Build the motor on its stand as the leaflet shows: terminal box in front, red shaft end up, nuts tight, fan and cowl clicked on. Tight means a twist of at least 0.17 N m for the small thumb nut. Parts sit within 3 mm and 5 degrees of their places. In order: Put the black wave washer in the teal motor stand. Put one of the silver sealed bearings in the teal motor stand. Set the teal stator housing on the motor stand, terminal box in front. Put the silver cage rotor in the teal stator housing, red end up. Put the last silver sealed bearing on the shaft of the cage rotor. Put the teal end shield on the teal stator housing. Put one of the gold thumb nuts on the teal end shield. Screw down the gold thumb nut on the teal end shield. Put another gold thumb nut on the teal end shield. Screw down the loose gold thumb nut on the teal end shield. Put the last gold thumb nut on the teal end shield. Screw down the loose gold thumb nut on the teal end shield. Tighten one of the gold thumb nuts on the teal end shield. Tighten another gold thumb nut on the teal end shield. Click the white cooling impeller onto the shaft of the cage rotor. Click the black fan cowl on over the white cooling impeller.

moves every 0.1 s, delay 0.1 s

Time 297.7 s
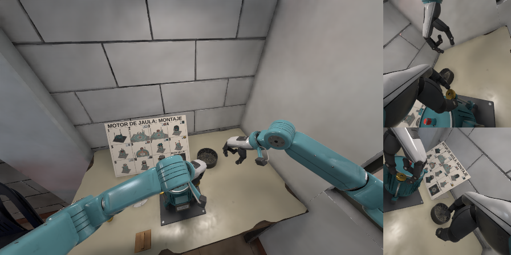C539 R542612336500600500431500573023t515520624i515573626m506543574e613579272 L505619313500600500448500415018t515477624i516430626m506457573e427599276

hold
hold
Lt500496500i500504500
Lt500495500i500505500
Li500505500
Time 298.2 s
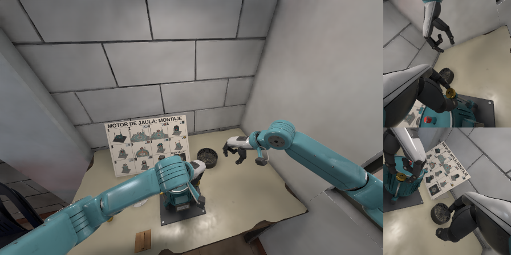C539 R542612336500600500431500573023t515520624i515573626m506543574e613579272 L505619313500600500448500415015t515475624i516432626m507457574e426599276

Lt500496500
Lt500496500i499500500
Lt500501500i500502499
Lt500497499i500506498
Lt500494499i501510498m500500497
Lt500494498i501509498
Lm500500497
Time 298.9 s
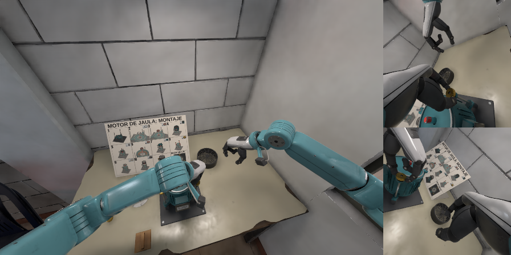C539 R542612336500600500431500573023t515520624i515573626m506543574e613579272 L505619313500600500448500415010t515471624i515435625m507457573e426599276

Lt500494498m500500497
Lm500500497
Lm500500497
Lm500500497
